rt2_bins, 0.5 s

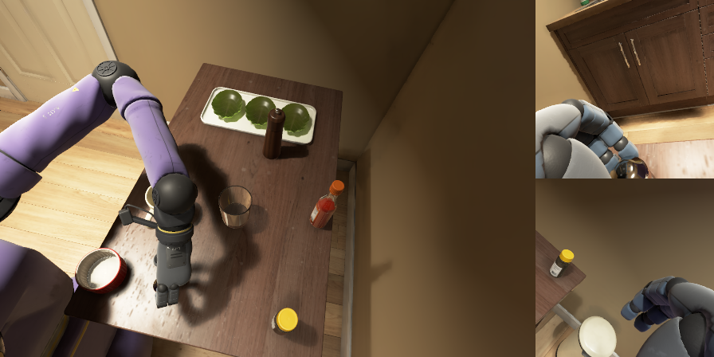R 413 20 334, 0 0 -100, 100 0 0, 83, tips 17 -11 104, 26 92 107, 7 92 107. L 466 212 78, -27 -16 -95, -50 87 0, 25, tips 15 -22 105, 26 -62 106, 7 -62 106. Camera 647 126 669, -4 54 -84, 98 20 8

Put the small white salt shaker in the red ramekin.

0 128 128 128 128 128 128 0 128 128 128 128 128 128 128 128 128 128 127 134 128 128 128 225 128 128 128 128 128 128 128 128 128
